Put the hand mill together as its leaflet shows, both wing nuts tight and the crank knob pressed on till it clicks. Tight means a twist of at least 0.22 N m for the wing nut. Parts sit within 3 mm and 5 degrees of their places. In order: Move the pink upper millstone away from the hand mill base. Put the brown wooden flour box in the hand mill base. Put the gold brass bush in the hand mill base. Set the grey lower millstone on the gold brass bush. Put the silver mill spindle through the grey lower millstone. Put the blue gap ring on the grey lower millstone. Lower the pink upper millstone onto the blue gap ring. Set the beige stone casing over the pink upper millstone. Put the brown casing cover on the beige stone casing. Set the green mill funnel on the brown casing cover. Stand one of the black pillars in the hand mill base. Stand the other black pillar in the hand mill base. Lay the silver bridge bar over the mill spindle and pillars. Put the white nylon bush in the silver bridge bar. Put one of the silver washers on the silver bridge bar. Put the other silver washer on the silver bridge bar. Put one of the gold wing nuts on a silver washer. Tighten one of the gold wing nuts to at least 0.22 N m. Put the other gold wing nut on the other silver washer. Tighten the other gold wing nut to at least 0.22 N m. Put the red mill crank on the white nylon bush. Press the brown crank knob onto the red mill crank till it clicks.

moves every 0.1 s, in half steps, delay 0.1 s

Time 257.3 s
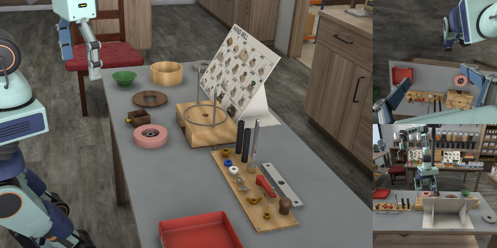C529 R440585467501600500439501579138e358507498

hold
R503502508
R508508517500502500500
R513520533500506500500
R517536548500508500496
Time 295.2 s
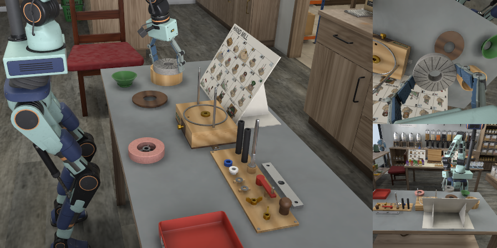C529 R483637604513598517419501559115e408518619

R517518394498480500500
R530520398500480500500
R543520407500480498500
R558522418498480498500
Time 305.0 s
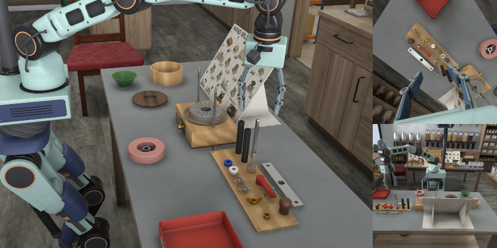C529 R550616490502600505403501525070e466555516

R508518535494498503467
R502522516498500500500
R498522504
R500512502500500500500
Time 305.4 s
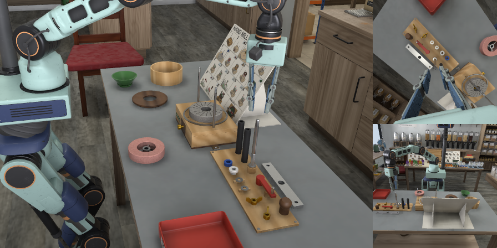C529 R551621497501600500403501524029e466553524

R500506502
hold
hold
hold
R500514498
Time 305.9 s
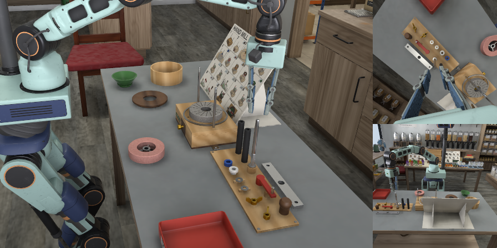C529 R551622498500600500403500524029e466552524

R500528498
R500536498
R502534500
R500530500
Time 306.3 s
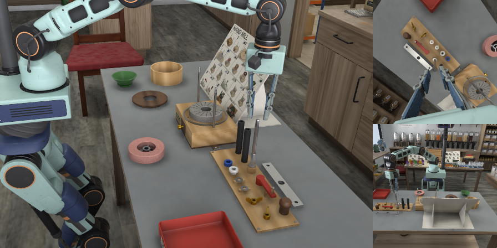C529 R551627497500600500403500524029e467553524

R500526500
R500514500
hold
hold
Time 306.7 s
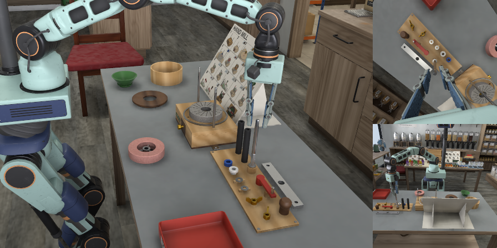C529 R551632497500600500403500524029e467554524

R500500500500500500471
hold
hold
hold
hold
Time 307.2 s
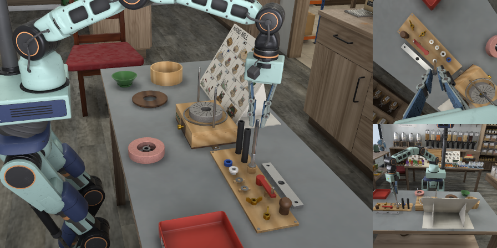C529 R551632497500600500403500524011e467554524

hold
hold
hold
R500480500
R500458500
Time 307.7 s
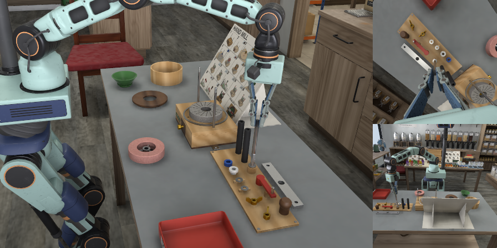C529 R551632497500600500403500524009e467554524

R498442500
R492440503
R475446507
R453454515
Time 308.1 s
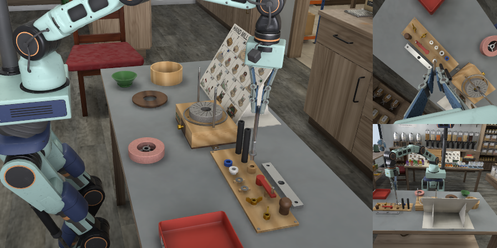C529 R550620498500600500403500524009e466551524

R430460527
R416464539
R411468552
R412474560
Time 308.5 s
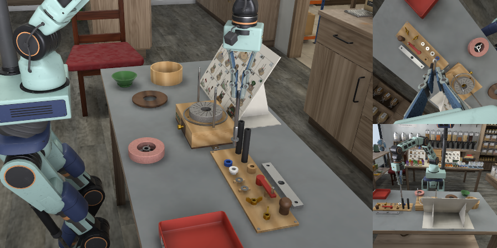C529 R535612504502600500403502524009e452532529

R417478571
R424478580
R437478589
R450480598
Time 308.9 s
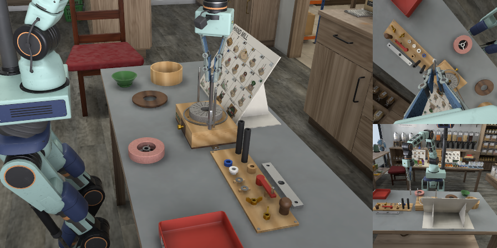C529 R518607520502600500403502524009e435517537

R467482604
R485486604
R503494604
R517500603
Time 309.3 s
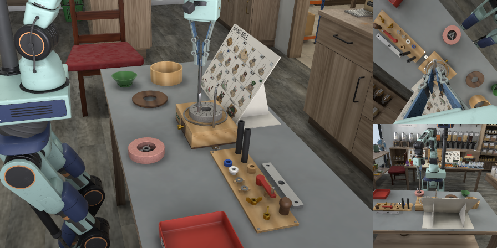C529 R512604542501600500403501524009e426512544

R529510587
R533520569
R524528540
R512530517
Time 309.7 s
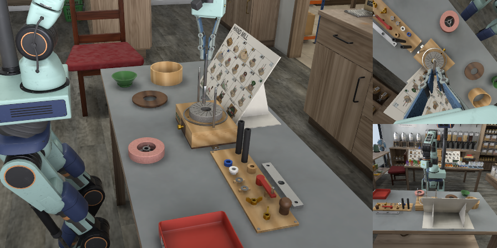C529 R518608560500600500403500524009e434516550

R502522504
R498512500
R500502500
hold
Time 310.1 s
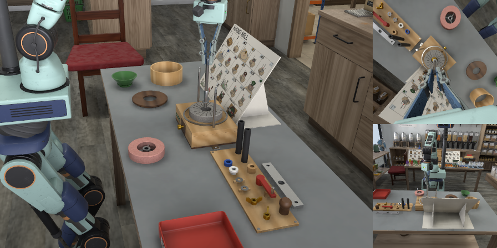C529 R518611561500600500403500524009e434517550

hold
hold
R500502498
R500506496502500498500
R498508496504500498500
